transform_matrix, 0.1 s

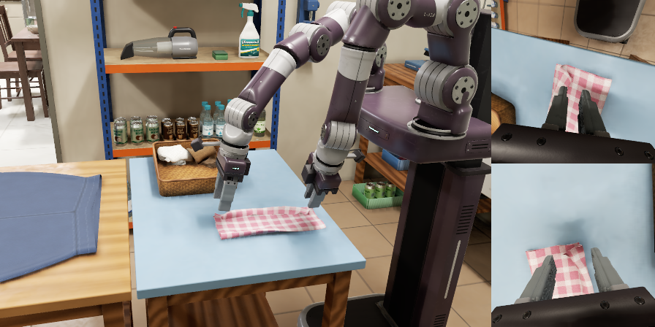R 545 74 858, 20 0 -98, 0 -100 0, 54. L 326 125 867, 2 -41 -91, 0 91 -41, 20. Base. Camera 756 1064 1398, -24 -89 -40, -97 25 3
right matrix: 0.980 -0.002 0.197 0.545 -0.001 -1.000 -0.003 0.074 0.197 0.003 -0.980 0.858; gripper: 0.054
left matrix: -1.000 0.002 0.018 0.326 -0.005 0.912 -0.410 0.125 -0.017 -0.410 -0.912 0.867; gripper: 0.020
base: 0.000 0.000 0.000

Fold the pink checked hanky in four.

right matrix: 0.981 -0.002 0.196 0.546 -0.002 -1.000 0.002 0.074 0.196 -0.003 -0.981 0.849
